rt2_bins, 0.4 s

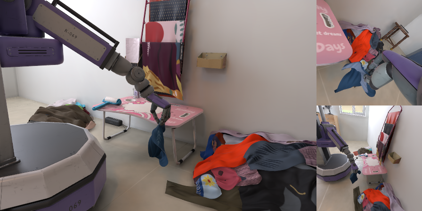R 408 -374 307, 1 -1 -100, 49 -87 2, 3, tips 16 36 120, 20 54 121, 4 54 123, -13 48 119, -28 50 106. Camera -378 -853 622, 82 52 -26, 54 -84 3

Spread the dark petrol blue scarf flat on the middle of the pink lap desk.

0 128 128 159 128 128 128 255 128 128 128 128 128 128 128 128 128 128 128 128 128 128 128
